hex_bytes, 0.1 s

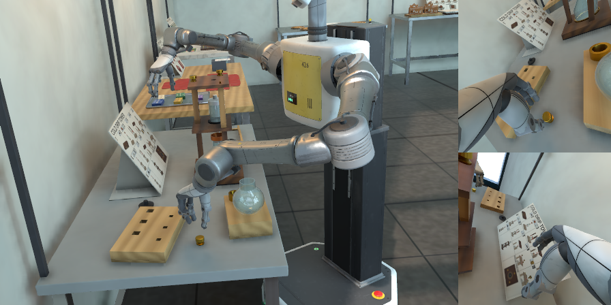R -299 411 1870, 0 100 0, -64 0 -77, 89, tips 10 -1 133, 26 104 135, 7 104 135, -11 44 71. L -140 649 1182, 0 100 0, 72 0 -69, 40, tips 14 -23 134, 26 -79 135, 7 -79 135, -11 -44 72. Base. Camera 727, -3 35 94, 100 7 0

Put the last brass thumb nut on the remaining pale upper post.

80080080080080080024A8008008008008008008008008008008008007FE80280A8008008009DA800800800800800800800800800800800800800800800
